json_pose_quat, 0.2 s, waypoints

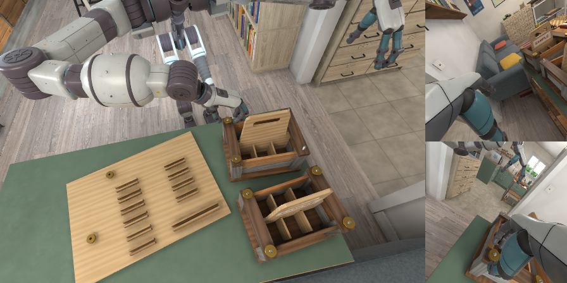R 669 6 918, 2 3 -100, 21 98 4, 41, tips 22 27 153, 34 88 155, 9 89 155. L 680 498 1046, 0 1 -100, -100 -1 0, 119, tips 21 14 152, 30 -130 154, 6 -130 154. Camera 1088 -155 1523, -49 11 -86, 34 94 -7
{"right": {"position": [0.669, 0.006, 0.918], "rotation": [0.008, 0.107, 0.994, 0.017], "gripper": 0.041, "thumb": [0.022, 0.027, 0.153], "index": [0.034, 0.088, 0.155], "middle": [0.009, 0.089, 0.155]}, "left": {"position": [0.680, 0.498, 1.046], "rotation": [0.003, -0.709, 0.705, 0.001], "gripper": 0.119, "thumb": [0.021, 0.014, 0.152], "index": [0.030, -0.130, 0.154], "middle": [0.006, -0.130, 0.154]}}

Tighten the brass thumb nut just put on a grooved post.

{"right": {"position": [0.666, 0.006, 0.917], "rotation": [-0.001, -0.050, 0.998, 0.025], "index": [0.034, 0.089, 0.155], "middle": [0.009, 0.088, 0.154]}}
